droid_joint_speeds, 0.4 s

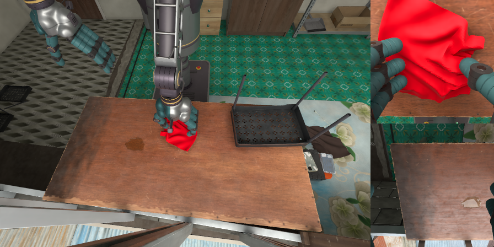R joints 6 24 1 112 -31 46 -74, 595 -323 304, 1 0 -100, 0 100 0, 202, tips 0 -119 232, 37 116 235, 0 116 235, -37 116 235. L joints -15 68 -21 81 1 36 96, 750 90 45, -1 0 -100, 0 -100 0, 95, tips 0 63 232, 37 -60 234, 0 -60 234, -37 -60 234. Torso joints 154. Camera 1143 209 803, -47 -10 -88, -10 99 -5

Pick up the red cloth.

[0.00, 0.00, 0.00, 0.00, 0.00, 0.00, 0.00, 0.00, 0.000, 0.000, 0.000, 0.000, 0.000, 0.000, 0.000, 0.000, 0.000, 0.000, 0.000, 0.000, 0.02, 0.06, 0.01, -0.02, 0.01, -0.04, -0.01, 0.53, 0.000, 0.000, 0.000, 0.000, 0.000, 0.000, 0.000, 0.000, 0.000, 0.000, 0.000, 0.000, 0.000]
